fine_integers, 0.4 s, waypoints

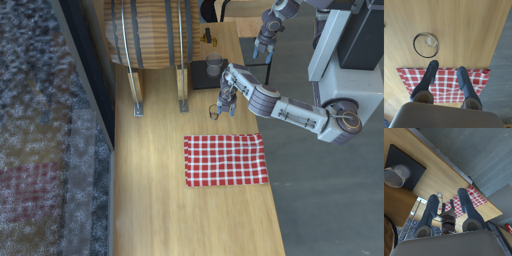R 269 -150 265, 3 8 -100, -91 42 0, 37. L 394 3 94, -1 -1 -100, -99 13 1, 36. Base. Camera 463 888 1391, 4 -52 -85, -100 -8 0
26927,-15008,26487,-16509,25857,783,3700,39374,304,9438,20579,-23542,-21,3589,0,0,0

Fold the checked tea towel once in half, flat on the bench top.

26923,-14997,26487,-16506,25853,805,3700,40061,-222,9375,21368,-23011,91,3589,8,-1,1
